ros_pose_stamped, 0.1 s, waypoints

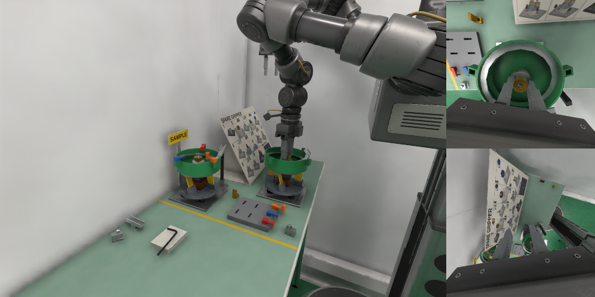R 532 -181 442, 0 0 -100, -87 -50 0, 36. L 370 47 157, 0 0 -100, -21 -98 0, 29. Base. Camera 179 844 442, 47 -82 -32, -86 -51 1
right_pose: {position: {x: 0.5317, y: -0.1806, z: 0.4423}, orientation: {x: 0.866, y: -0.500, z: 0.000, w: 0.001}}
right_gripper: {position: 0.0359}
left_pose: {position: {x: 0.3700, y: 0.0469, z: 0.1566}, orientation: {x: -0.995, y: 0.105, z: 0.001, w: 0.001}}
left_gripper: {position: 0.0285}
base: {forward: 0.0000, left: 0.0000, turn_left: 0.000}

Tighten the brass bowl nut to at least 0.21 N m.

right_pose: {position: {x: 0.5316, y: -0.1805, z: 0.4423}, orientation: {x: 0.869, y: -0.495, z: -0.002, w: 0.001}}
left_pose: {position: {x: 0.3700, y: 0.0471, z: 0.1569}, orientation: {x: -0.995, y: 0.102, z: 0.000, w: 0.002}}
left_gripper: {position: 0.0425}
base: {forward: -0.0008, left: 0.0000, turn_left: 0.000}
